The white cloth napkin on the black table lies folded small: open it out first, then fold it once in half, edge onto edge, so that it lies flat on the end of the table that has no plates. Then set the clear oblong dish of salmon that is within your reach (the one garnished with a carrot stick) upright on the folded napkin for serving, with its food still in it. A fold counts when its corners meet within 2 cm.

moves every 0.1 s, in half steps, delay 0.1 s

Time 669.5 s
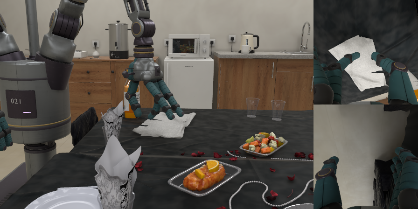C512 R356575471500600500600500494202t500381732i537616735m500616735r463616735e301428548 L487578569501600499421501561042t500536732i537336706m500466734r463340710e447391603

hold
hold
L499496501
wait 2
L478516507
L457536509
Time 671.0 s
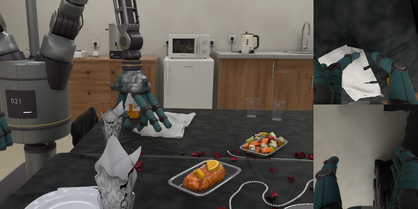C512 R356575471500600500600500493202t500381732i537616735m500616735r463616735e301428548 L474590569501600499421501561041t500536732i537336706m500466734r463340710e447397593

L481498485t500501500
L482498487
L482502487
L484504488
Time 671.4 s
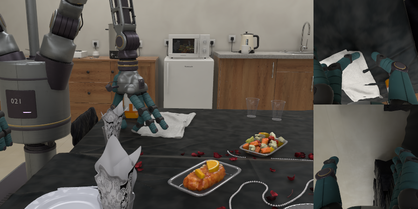C512 R356575471500600500600500493202t500381732i537616735m500616735r463616735e301428548 L471590566501600500421501561041t500536732i537336706m500466734r463340710e445397591

L485504489t500502501
L485504489m500500501
L485504489t500503501
L485504492m500499501
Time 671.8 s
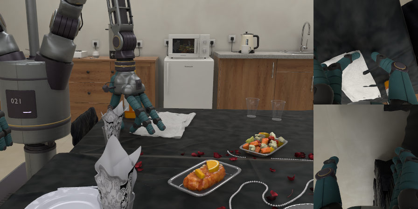C512 R356575471500600500600500493202t500381732i537616735m500616735r463616735e301428548 L468590564501600500421500561040t500535731i537336706m500467734r463340710e444397589

L488504495t500504502
hold
hold
hold
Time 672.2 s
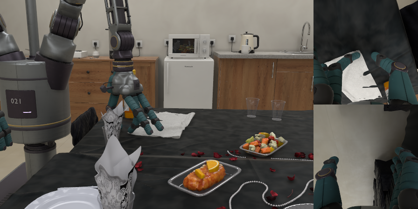C512 R356575471500600500600500493202t500381732i537616735m500616735r463616735e301428548 L467590562501600500421501561039t500535731i537336706m500467734r463340710e442397588

L497494500t500507502m500496501
L497482500t500508502m500495501
L506466505500494500500t500512500m500491500
L516454509500488500500t500511499m500488499
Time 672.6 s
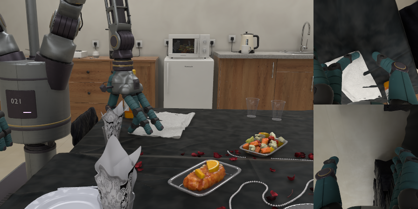C512 R356575471500600500600500493202t500381732i537616735m500616735r463616735e301428548 L466589562501600500421501561047t500540733i537336706m500464735r463340710e442396588

L535454513500478500500t500514499m500485500
L549462518501470501500t500515499m500483500e513490528
L556464519500464503500t500517500m500482500e517494526
L558464520500464503500t500518500m500482500e511494521
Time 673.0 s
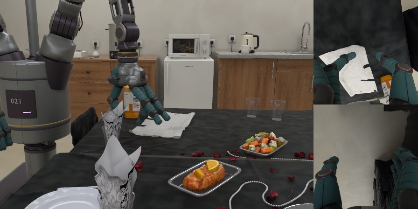C512 R356575471500600500600500493202t500381732i537616735m500616735r463616735e301428548 L473581564500600500413500549078t500554732i537336706m500448735r463340710e441391595

L556462519500464500500t500519500m500482500e506496517
L553464519501466501500t500519500m500482500e506498511
L542472516501474501500t500519500m500482500
L530478511500482500500t500520500m500482500
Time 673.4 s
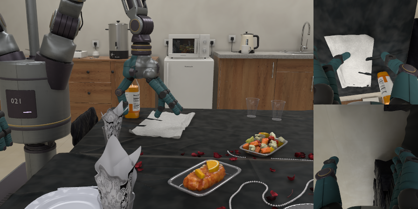C512 R356575471500600500600500493202t500381732i537616735m500616735r463616735e301428548 L485574568498600500403498524121t500576732i537336706m500426735r463340710e443389601

L516488509501490499500t500517499m500482499
Lt500514499m500485499
Lt500511500
Lt500508500m500496500
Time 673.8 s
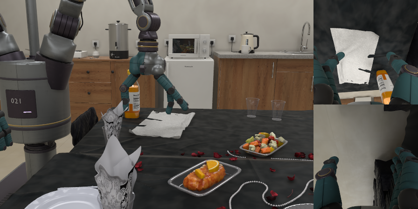C512 R356575471500600500600500493202t500381732i537616735m500616735r463616735e301428548 L490572569498600501401497515167t500598732i537336706m500402734r463340711e443389602

hold
Lt500501500
L497494500
hold
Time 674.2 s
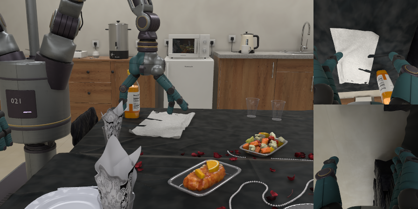C512 R356575471500600500600500493202t500381732i537616735m500616735r463616735e301428548 L489572569498600501401498515175t500603732i537336706m500400734r463340710e443389602

hold
hold
L510500512499484499500t500501500
L522504520499468499500
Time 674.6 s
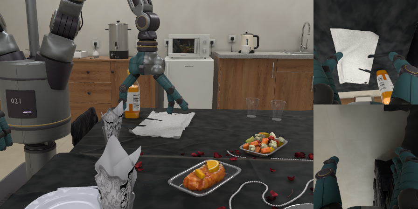C512 R356575471500600500600500493202t500381732i537616735m500616735r463616735e301428548 L489571569498600501401498514175t500603732i537336706m500400734r463340711e443388602

L528508526500462500500
L529508524500462500500
L527508524500462500500
L527506524499462499500
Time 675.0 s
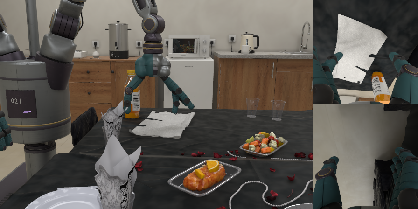C512 R356575471500600500600500493202t500381732i537616735m500616735r463616735e301428548 L496574574498600500401498486176t500604732i537336706m500400734r463340711e445391600

L527506524500462497500
L527506524500464497500
L525508523501464499500
L527508524500462500500
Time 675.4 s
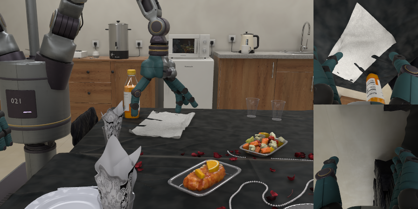C512 R356575471500600500600500493202t500381732i537616735m500616735r463616735e301428548 L502576578498600500409498458176t500604732i537336706m500400734r463340711e447393599

L527506524500462497500
L527506524500464497500
L525506523500464497500
L527508524500464497500
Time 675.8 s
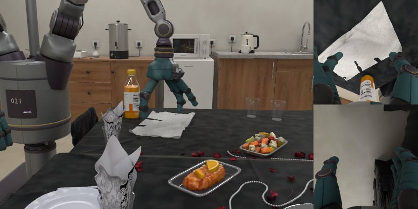C512 R356575471500600500600500493202t500381732i537616735m500616735r463616735e301428548 L508579584498600500427499432176t500604732i537336706m500400734r463340711e451397596

L528506523500464497500
L528506523499464499500
L527506524500462500500
L527508524501462499500
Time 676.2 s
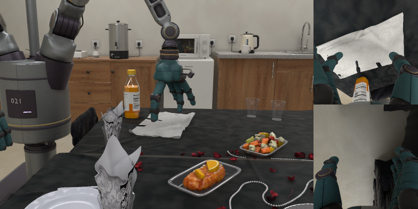C512 R356575471500600500600500493202t500381732i537616735m500616735r463616735e301428548 L514581588499600499446499416176t500604732i537336706m500400734r463340711e453400594

L525508523500464497500
L522512520500466497500
L516524518500476497500
L509536508500490497500
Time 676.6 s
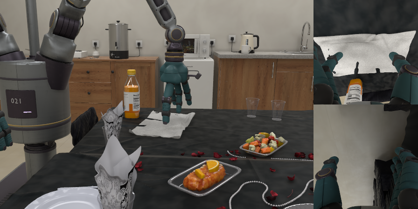C512 R356575471500600500600500493202t500381732i537616735m500616735r463616735e301428548 L519585592499600499472499404176t500604732i537336706m500400734r463340711e457406591

L503532506500498497500
L500520503
L497508503
L497502500
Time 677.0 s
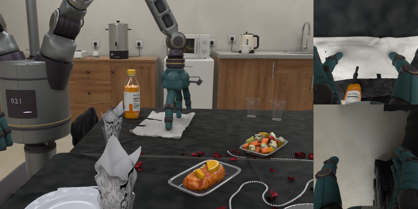C512 R356575471500600500600500493202t500381732i537616735m500616735r463616735e301428548 L520591593500600500473500404176t500604732i537336706m500400734r463340711e460409590

L499502499
L503500500499500501500m500499500
L511500499
L520500496t500501500m500499501
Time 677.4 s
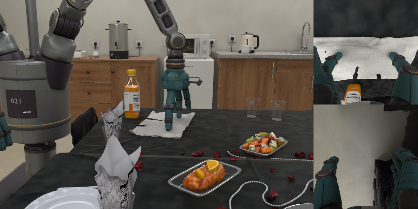C512 R356575471500600500600500493202t500381732i537616735m500616735r463616735e301428548 L521591593500600500473500404177t500604732i537336706m500398734r463340711e460410589

L524500495t500501500m500499501
L527500495t500502500m500499501
L528498493
L528498493t500502500
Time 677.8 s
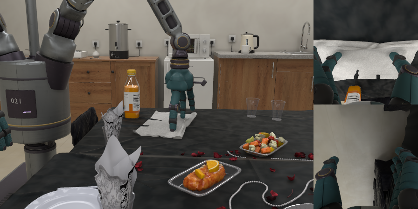C512 R356575471500600500600500493202t500381732i537616735m500616735r463616735e301428548 L526591591499600500473500404183t500606732i537336706m500395734r463340711e461412588

L525498493
L524498495
L520498496m500502501
L513500498
